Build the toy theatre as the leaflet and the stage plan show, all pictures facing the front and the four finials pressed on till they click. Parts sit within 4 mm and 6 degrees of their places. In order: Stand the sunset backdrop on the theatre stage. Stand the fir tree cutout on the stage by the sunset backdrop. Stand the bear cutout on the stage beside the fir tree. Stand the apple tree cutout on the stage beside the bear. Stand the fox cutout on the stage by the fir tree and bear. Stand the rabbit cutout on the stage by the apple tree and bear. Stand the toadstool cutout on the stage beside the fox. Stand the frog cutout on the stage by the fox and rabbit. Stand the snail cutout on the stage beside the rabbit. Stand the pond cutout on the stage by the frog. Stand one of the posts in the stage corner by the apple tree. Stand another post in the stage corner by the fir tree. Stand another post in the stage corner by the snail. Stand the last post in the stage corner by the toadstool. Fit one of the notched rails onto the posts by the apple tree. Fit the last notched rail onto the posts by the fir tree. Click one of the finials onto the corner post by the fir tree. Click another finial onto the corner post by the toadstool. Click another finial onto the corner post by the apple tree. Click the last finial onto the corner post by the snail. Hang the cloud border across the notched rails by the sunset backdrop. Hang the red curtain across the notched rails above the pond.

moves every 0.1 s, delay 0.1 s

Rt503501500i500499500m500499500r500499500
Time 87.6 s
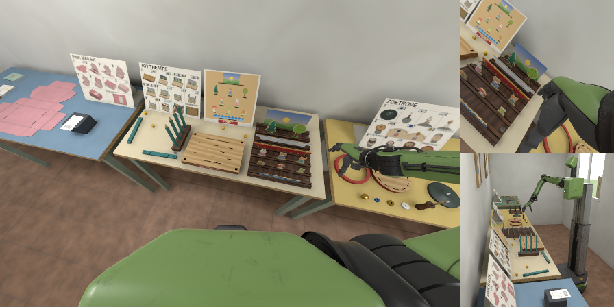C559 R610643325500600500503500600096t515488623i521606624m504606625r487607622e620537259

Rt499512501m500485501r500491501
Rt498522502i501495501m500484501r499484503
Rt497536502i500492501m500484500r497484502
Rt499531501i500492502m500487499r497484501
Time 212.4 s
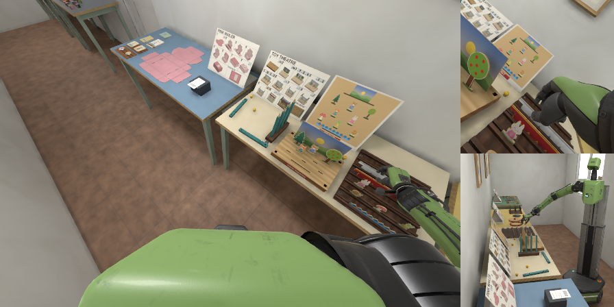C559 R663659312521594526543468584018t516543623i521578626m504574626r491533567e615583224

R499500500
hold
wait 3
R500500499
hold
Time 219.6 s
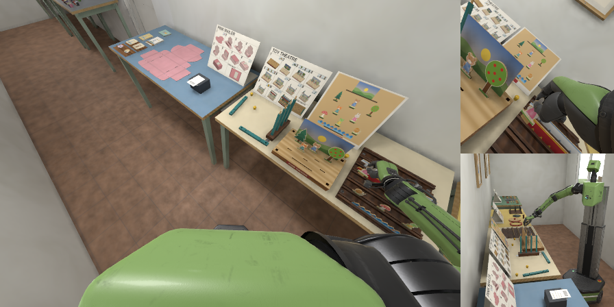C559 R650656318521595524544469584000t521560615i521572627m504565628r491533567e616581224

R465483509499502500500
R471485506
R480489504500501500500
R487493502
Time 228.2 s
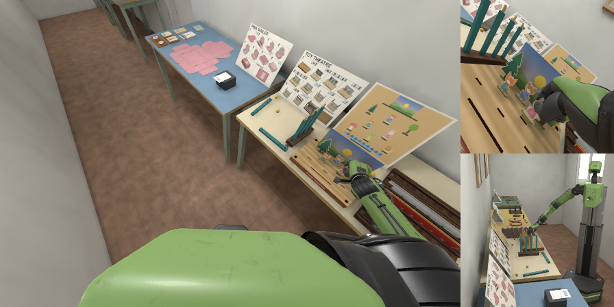C559 R633666322521596521547472584000t521560615i521572627m504565628r491533567e605600224

hold
hold
hold
R499501500
R499503500
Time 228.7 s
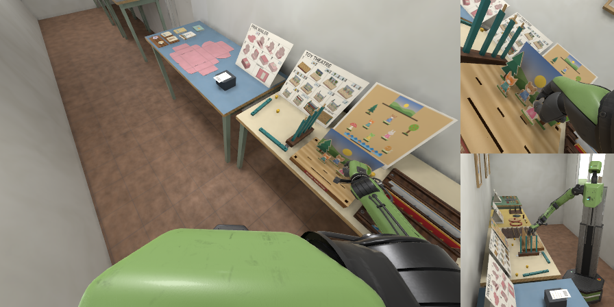C559 R633666322521596520547472584000t521560615i521572627m504565628r491533567e604600224

R500505500
hold
hold
hold
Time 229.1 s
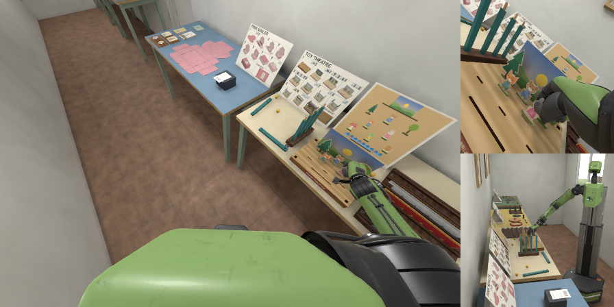C559 R633668322520596520547472584000t521560615i521572627m504565628r491533567e603601224

R499502500e502503500
R499505500e502506500
R500508500e501508500
R500506500500500500500
hold
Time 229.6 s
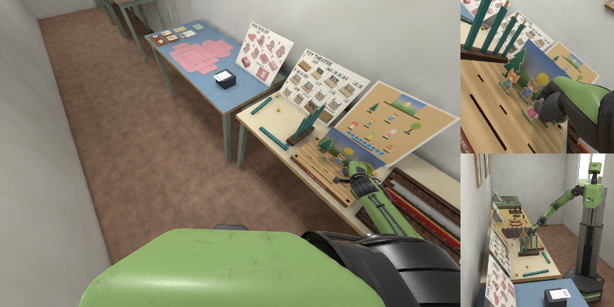C559 R633667322521596520547472584000t521560615i521572627m504565628r491533567e604600224

hold
hold
Rt496488506i500504500m500508500
Rt492470511i500506500
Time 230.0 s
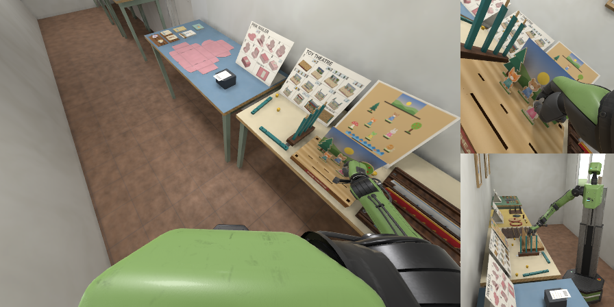C559 R633667322521596520547472584000t521560615i521573627m504565628r491533567e604601224

Rt491468511i500508500m500507499
Rt494473507i500504500m500506500
Rt500499500i500500499m500502498
Rt503510498
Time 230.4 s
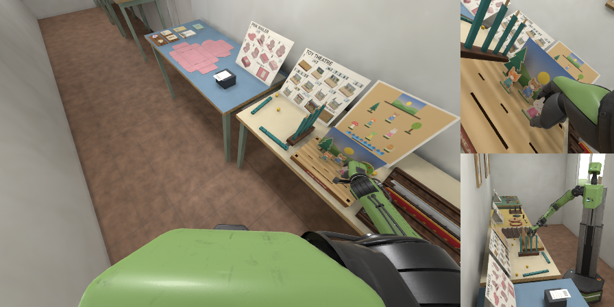C559 R633667322521596520547472584034t512528626i521580627m504574628r491533567e604601224

Rt503514497
Rt502509498m500500499
hold
hold
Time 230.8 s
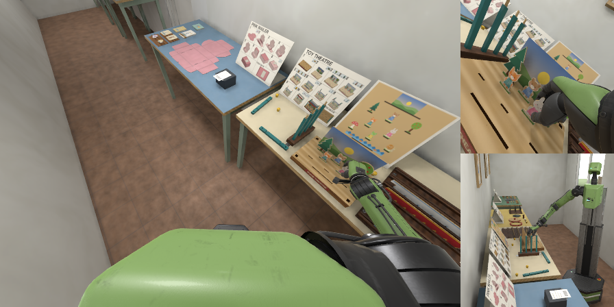C559 R633667322521596520547472584019t515542624i521578626m504574626r491533567e604601224

R500498500
R500493500e501493500
R500485500e500486500
R500478500e500478500
R499473500e502474499
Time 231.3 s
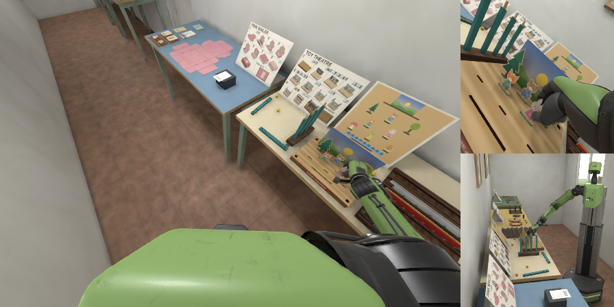C559 R633667322521596520547472584018t516543623i521578626m504574625r491533567e604600224

R499472500e503473499
R500474500e502475499
R501477500e500477500
R500477500e500477500
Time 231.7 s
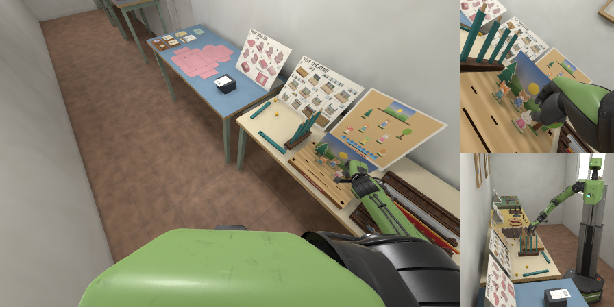C559 R633665322521596521547472583018t516543623i521578626m504574625r491533567e605599224

R499477500e500478500
R500478500e500478500
R500479500e499479500
R500482500e497482501
